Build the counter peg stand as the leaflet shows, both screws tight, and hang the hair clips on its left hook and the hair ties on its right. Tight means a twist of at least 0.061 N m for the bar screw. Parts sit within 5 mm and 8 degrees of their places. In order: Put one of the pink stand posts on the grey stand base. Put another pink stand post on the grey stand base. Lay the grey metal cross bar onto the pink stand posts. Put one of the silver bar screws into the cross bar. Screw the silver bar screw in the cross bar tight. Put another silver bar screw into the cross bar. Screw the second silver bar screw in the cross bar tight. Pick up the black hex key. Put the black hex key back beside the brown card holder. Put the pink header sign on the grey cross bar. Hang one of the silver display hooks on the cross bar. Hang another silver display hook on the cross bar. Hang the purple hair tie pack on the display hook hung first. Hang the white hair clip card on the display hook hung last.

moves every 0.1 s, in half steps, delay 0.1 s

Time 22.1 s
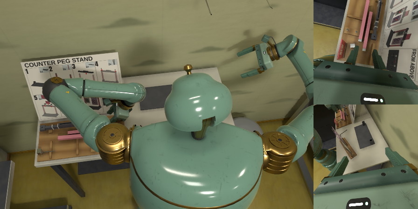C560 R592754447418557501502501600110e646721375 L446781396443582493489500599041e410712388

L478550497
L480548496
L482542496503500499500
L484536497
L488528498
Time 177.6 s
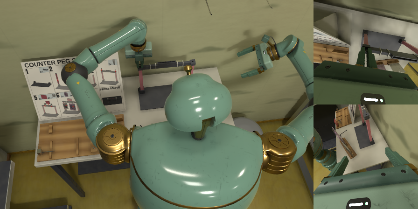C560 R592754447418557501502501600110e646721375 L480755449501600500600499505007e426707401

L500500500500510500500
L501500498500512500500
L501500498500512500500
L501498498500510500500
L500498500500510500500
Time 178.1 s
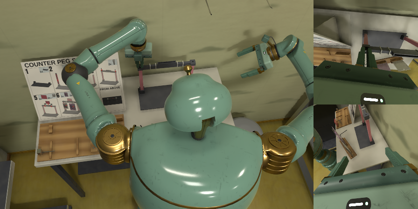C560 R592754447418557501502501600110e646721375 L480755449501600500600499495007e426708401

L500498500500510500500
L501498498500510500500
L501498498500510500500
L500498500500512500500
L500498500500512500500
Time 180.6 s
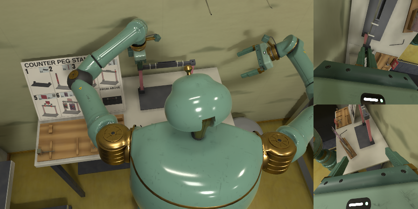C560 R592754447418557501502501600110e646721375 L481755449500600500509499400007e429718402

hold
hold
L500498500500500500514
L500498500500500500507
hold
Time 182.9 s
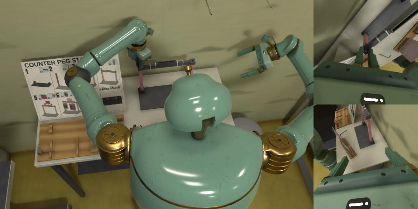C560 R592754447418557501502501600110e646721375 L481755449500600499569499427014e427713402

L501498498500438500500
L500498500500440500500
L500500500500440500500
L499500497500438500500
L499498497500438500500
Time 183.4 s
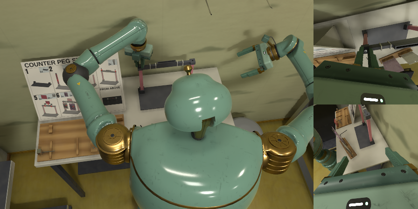C560 R592754447418557501502501600110e646721375 L481755449501600500597499477014e427708402

L501498498500438500500
L501500498500440500500
L501498498500440500500
L500498500500438500500
L498500499500438500500
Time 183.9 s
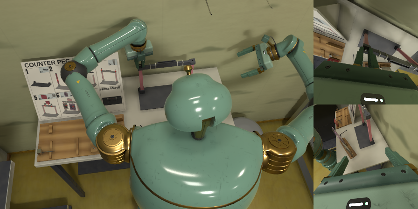C560 R592754447418557501502501600110e646721375 L481755449501600500594499534014e426705401

L498500499500440500500
L498498499500440500500
L500498500500438500500
L501498498500438500500
L501498498500440500500
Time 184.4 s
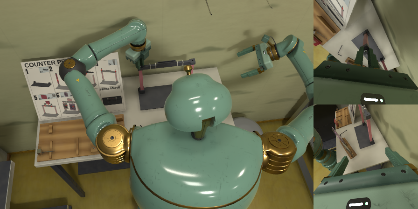C560 R592754447418557501502501600110e646721375 L480755449501600500559499581014e426701401

L500500500500440500500
L500498500500438500500
L500498500500448500500
L501498498500472500500
L501500498
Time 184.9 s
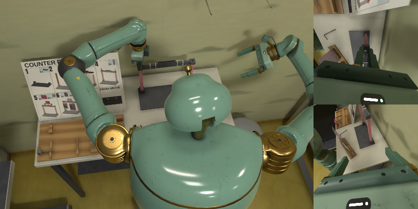C560 R592754447418557501502501600110e646721375 L480755448500600501508499600014e426697401

hold
L498500499
hold
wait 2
L501498498500500500486
hold
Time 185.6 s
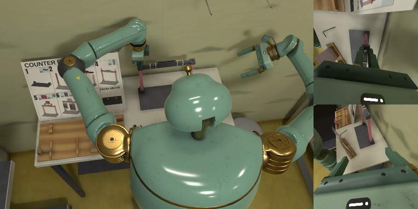C560 R592754447418557501502501600110e646721375 L480755448500600501505499600014e426697401

hold
hold
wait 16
L500500500500512500500
L500500500500544500500
L501500498500570500500
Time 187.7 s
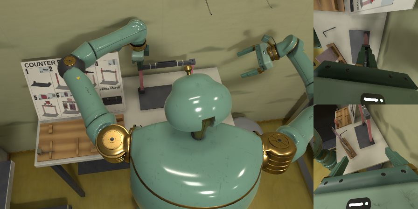C560 R592754447418557501502501600110e646721375 L480755448500600500508500600007e426697401

L500498500500578500500
L498498499500578500500
L501498498502580501500
L501498498502580501500
L501498498500578500500
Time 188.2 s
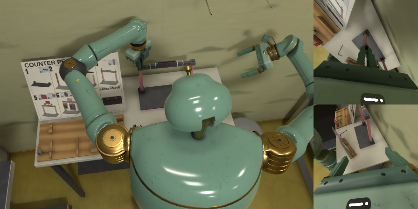C560 R592754447418557501502501600110e646721375 L480755449500600500571500571007e426702401

L500498500500580500500
L501500498500572500500
L501500498501550498500
L501500498501534498500
L500500500500528500500
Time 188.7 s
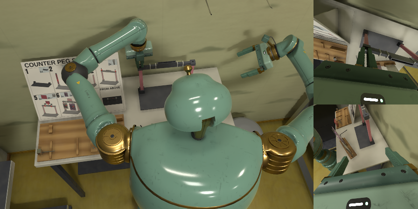C560 R592754447418557501502501600110e646721375 L480755449501600500599499514007e426707401

L500500500500526500500
L501500498500526500500
L501500498500526500500
L501500498500526500500
L501500498500526500500
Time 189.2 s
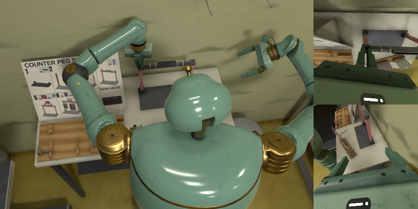C560 R592754447418557501502501600110e646721375 L481755449501600500599499488007e427709401

L501498498500534500500
L500498500500554500500
L500498500500572500500
L501500498500578500500
L501500498501580498500
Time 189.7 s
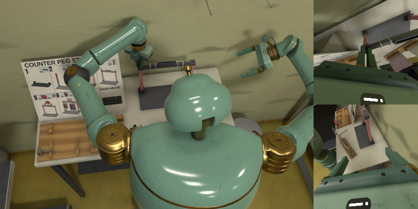C560 R592754447418557501502501600110e646721375 L481755449500600499585499447007e427712402

L501500498501580498500
L500498500500570500500
L500498500500550500500
L500498500500534500500
L499498497502528501500
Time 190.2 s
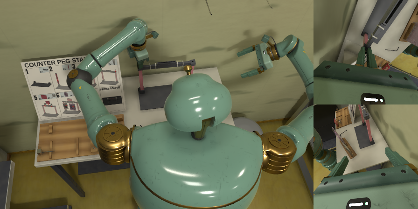C560 R592754447418557501502501600110e646721375 L481755449501600499535499406007e428717402

L499498497502526501500
L501498498500526500500
L500498500500526500500
L500498500500526500500
L501498498500526500500
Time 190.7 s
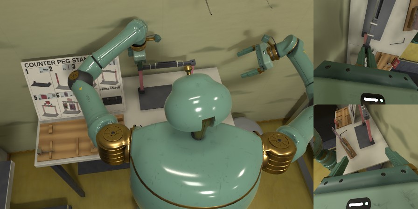C560 R592754447418557501502501600110e646721375 L481755449500600500510500401007e429719402

L501498498500522500500
hold
hold
L501498498500500500514
L501498498500500500507
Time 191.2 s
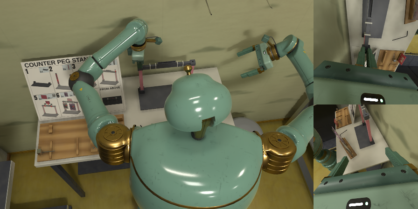C560 R592754447418557501502501600110e646721375 L481755449500600499495499400007e429720402

hold
hold
hold
hold
hold
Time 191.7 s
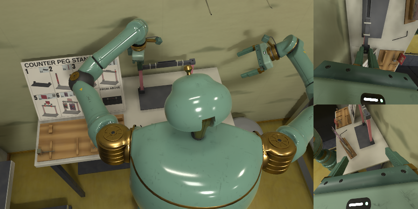C560 R592754447418557501502501600110e646721375 L481755449500600499495499400014e429720402

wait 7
L498500499500490500500
L498500499500466500500
L500498500500446500500
L501498498500440500500
L501498498500438500500
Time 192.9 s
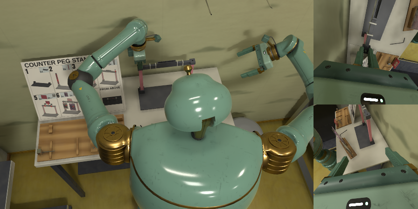C560 R592754447418557501502501600110e646721375 L481755449500600499518499402014e429718402

L499500497500438500500
L498498499500440500500
L500498500500440500500
L500498500500438500500
L501500498500438500500
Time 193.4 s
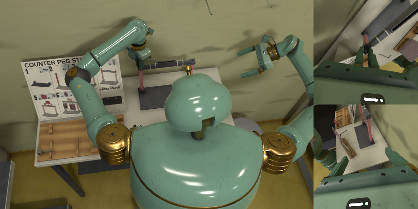C560 R592754447418557501502501600110e646721375 L481755449500600500569499428014e427713402

L501500498500440500500
L501498498500440500500
L501498498500438500500
L501498498500438500500
L500498500500440500500
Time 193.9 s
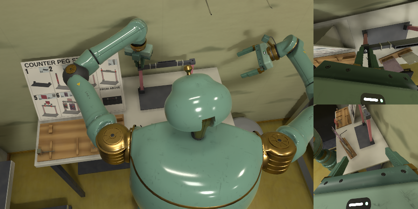C560 R592754447418557501502501600110e646721375 L481755449500600500597499478014e427709402

L498500499500440500500
L499498497500438500500
L501498498500438500500
L501498498500440500500
L501500498500440500500
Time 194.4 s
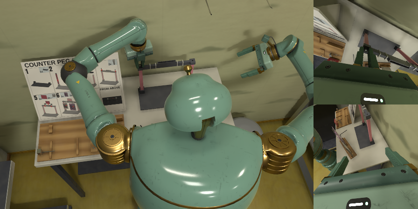C560 R592754447418557501502501600110e646721375 L480755449500600500594500535014e426705401

L498500499500438500500
L498500499500438500500
L500498500500440500500
L501498498500440500500
L501498498500438500500
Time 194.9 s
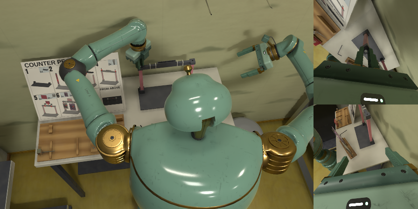C560 R592754447418557501502501600110e646721375 L480755449500600500559500580014e426701401

L498498499500438500500
L500498500500438500500
L500498500500448500500
L500500500500474500500
L498500499500494500500
